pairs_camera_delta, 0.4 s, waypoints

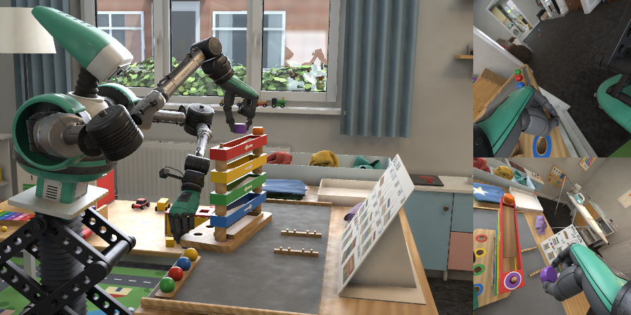R 10 -82 1472, -1 98 18, 90 -7 44, 13, tips 14 26 124, 15 64 125, 7 45 63, -10 43 56, -22 42 51. L -161 231 1597, 3 98 17, 34 -17 92, 0, tips 18 -40 123, 16 -54 124, 6 -44 70, -10 -41 62, -21 -40 56. Base. Camera 549, 1 -98 -19

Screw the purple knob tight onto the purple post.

R: position x=+1 y=+0 z=+0 grip=-13 thumb thumb_x=+0 thumb_y=+8 thumb_z=-1 index index_x=+1 index_y=-8 index_z=-2 middle middle_x=+0 middle_y=+0 middle_z=+0 ring ring_x=+0 ring_y=+0 ring_z=+0 little little_x=+0 little_y=+0 little_z=+0 | L: position x=+8 y=+0 z=-3 rotation rx=-0.1 ry=-0.8 rz=-0.9 thumb thumb_x=-3 thumb_y=-1 thumb_z=+0 index index_x=+0 index_y=+2 index_z=+0 middle middle_x=+0 middle_y=+0 middle_z=-3 ring ring_x=-1 ring_y=-1 ring_z=-3 little little_x=+0 little_y=-1 little_z=-3 | base forward=+0 left=+0 turn_left=+0.0
